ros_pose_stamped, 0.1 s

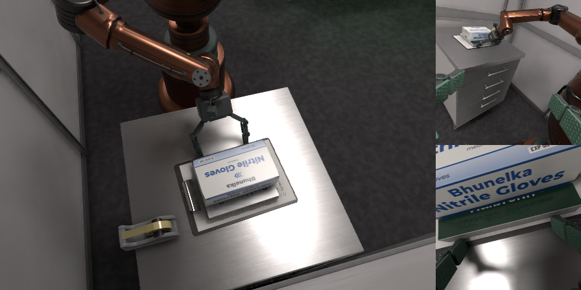R 565 -622 7, 45 -39 -80, -66 -75 -1, 138. L 437 65 279, -8 -94 -33, -100 7 4, 138. Camera 767 -987 839, -24 40 -88, 86 51 -1
right_pose: {position: {x: 0.5649, y: -0.6219, z: 0.0070}, orientation: {x: 0.888, y: -0.334, z: 0.296, w: 0.108}}
right_gripper: {position: 0.1380}
left_pose: {position: {x: 0.4373, y: 0.0646, z: 0.2790}, orientation: {x: 0.565, y: -0.590, z: 0.383, w: 0.431}}
left_gripper: {position: 0.1380}

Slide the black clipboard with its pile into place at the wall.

right_pose: {position: {x: 0.6027, y: -0.6591, z: 0.0046}, orientation: {x: 0.880, y: -0.352, z: 0.297, w: 0.119}}
left_pose: {position: {x: 0.4381, y: 0.0640, z: 0.2792}, orientation: {x: 0.565, y: -0.590, z: 0.383, w: 0.432}}
